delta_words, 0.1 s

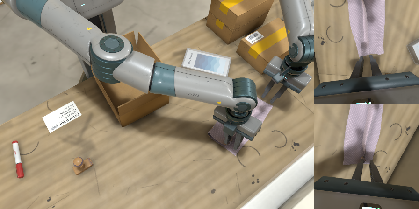R 246 772 279, 15 98 -13, 73 -20 -65, 24. L 411 775 459, 0 100 0, -74 0 67, 24. Camera 809, -1 88 48, 100 1 0

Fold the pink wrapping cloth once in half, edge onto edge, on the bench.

R up 28 away 1 tipaway 0 L up 29 tipaway 0
